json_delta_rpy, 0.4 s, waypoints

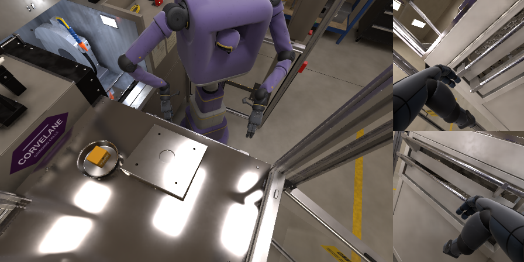R 225 -380 960, 42 6 -91, 82 -44 35, 63, tips 17 2 105, 26 81 106, 7 81 106. L 534 -15 1096, 34 -22 -91, -76 51 -41, 71, tips 17 3 106, 26 -83 106, 7 -83 106. Camera 889 -497 2013, -43 20 -88, 36 93 4

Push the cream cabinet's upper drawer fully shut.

{"right": {"position": {"x": -16.5, "y": 16.4, "z": 5.0}, "rotation": {"roll": 0.0, "pitch": 0.0, "yaw": 0.1}, "grip": 0.73, "thumb": {"thumb_x": 0.1, "thumb_y": -0.1, "thumb_z": 0.0}, "index": {"index_x": 0.0, "index_y": -2.8, "index_z": 0.3}, "middle": {"middle_x": 0.0, "middle_y": -2.4, "middle_z": 0.7}}, "left": {"position": {"x": 0.2, "y": 0.1, "z": 0.0}, "thumb": {"thumb_x": -0.1, "thumb_y": -0.8, "thumb_z": 0.0}, "index": {"index_x": 0.0, "index_y": -0.4, "index_z": 0.3}, "middle": {"middle_x": 0.0, "middle_y": 1.3, "middle_z": -0.1}}}
